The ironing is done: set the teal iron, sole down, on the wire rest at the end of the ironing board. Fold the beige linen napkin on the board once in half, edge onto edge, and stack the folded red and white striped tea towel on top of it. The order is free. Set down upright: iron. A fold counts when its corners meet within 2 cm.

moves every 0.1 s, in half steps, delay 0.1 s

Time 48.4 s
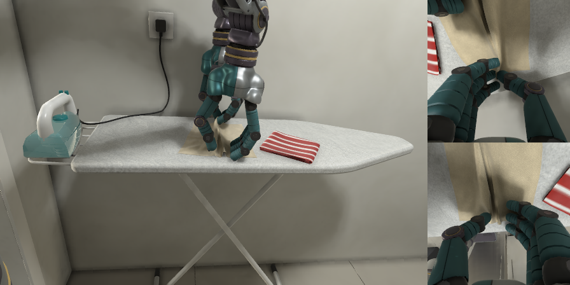C526 R512586434492600500599508493039t500465732i537532734m500532734r463532734e462448351 L510580487502600500404502529000t500509729i537492733m500482736r463492733e435418447

R525498496m500502501
R523498497m500503501
R521498498i500503501
R513500495m500503501
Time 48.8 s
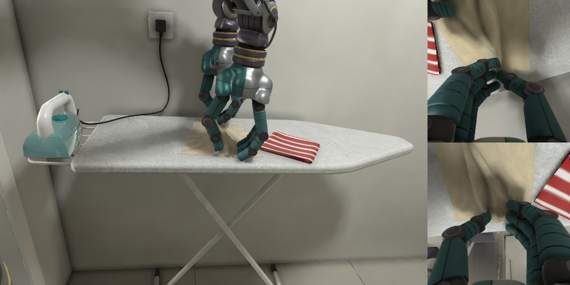C526 R517586434491600500599509493039t500464732i537532734m500532734r463532734e465453349 L510580487502600500404502529000t500509729i537492733m500482736r463492733e435419447

Ri500503501
Rm500504501
hold
hold
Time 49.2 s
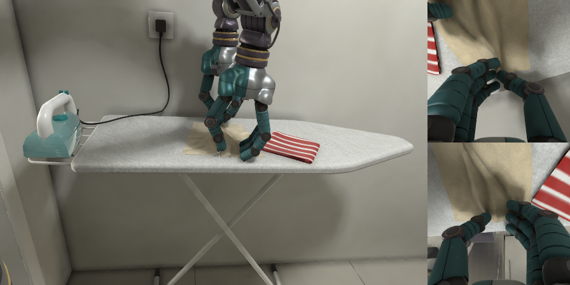C526 R518586434491600501599509493039t500465732i537532734m500531734r463532734e466454349 L510580487502600500404502529000t500509729i537492733m500482736r463492733e434419447

Ri500504502
Rm500505502
hold
hold
Ri500504501m500504501
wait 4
R498488496i500505501
